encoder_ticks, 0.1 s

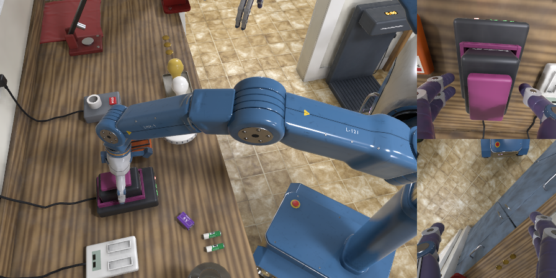R joints 133 0 63 0 -69 -90, 659 -225 1114, 0 0 -100, 0 100 0, 126, tips 0 -75 146, 12 74 147, -12 74 147. L joints 117 26 53 -19 -52 -59, 677 490 987, 13 13 -98, -71 70 0, 99, tips 0 59 145, 12 -57 147, -12 -56 147. Torso joints 780. Camera 252 718 1760, 31 -50 -81, -85 -53 1
3565,2048,2769,2048,1263,1024,126,0,-75,146,12,74,147,-12,74,147,3381,2340,2647,1834,1452,1382,99,0,59,145,12,-57,147,-12,-56,147,780

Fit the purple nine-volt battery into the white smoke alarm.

3565,2048,2768,2048,1263,1024,126,0,-75,146,12,74,147,-12,74,147,3381,2340,2647,1834,1452,1382,98,0,58,146,12,-57,147,-12,-58,146,780
